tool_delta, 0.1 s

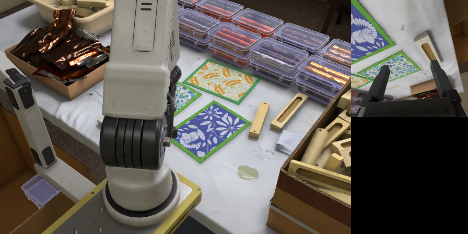R -70 710 761, -19 95 25, -90 -7 -43, 68. Camera 1580, -2 68 74, 100 2 0

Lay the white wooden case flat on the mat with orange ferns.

R489514518497497484500
